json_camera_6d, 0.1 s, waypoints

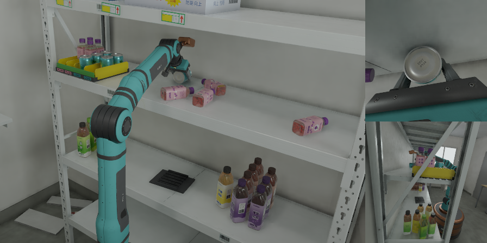R -1 -230 1794, 27 46 85, -89 -21 39, 66. Base. Camera 1043, 5 -92 -40
{"arm": {"position": [-0.001, -0.230, 1.794], "rotation": [-0.361, 0.864, -0.350, -0.894, -0.213, 0.393], "gripper": 0.066}, "base": [0.000, 0.000, 0.000]}

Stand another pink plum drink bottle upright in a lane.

{"arm": {"position": [-0.001, -0.230, 1.794], "rotation": [-0.361, 0.865, -0.348, -0.894, -0.214, 0.393], "gripper": 0.056}, "base": [0.000, -0.001, 0.000]}
